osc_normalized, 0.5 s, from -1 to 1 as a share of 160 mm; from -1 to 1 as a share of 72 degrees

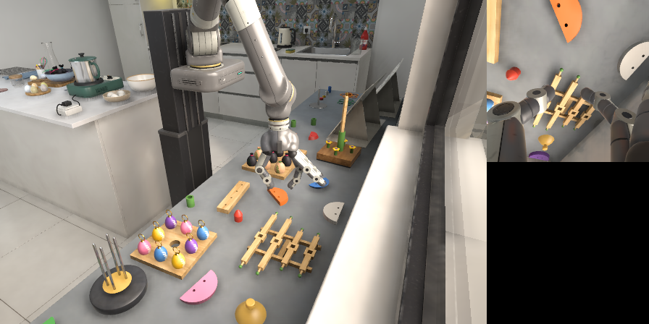R 525 -289 934, 10 -9 -99, 91 42 5, 40, tips 0 -33 176, 30 121 160, 0 31 179, -30 122 159. Base. Camera 840 -1044 1451, -45 76 -48, 87 49 -3

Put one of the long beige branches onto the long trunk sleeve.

[-0.014, -0.329, -0.181, 0.048, 0.016, -0.214, 0.47, 0.000, 0.000, 0.000, 0.000, 0.000, 0.000, 0.000, 0.000, 0.000, 0.000, 0.000, 0.000, 0.000, 0.000, 0.000]
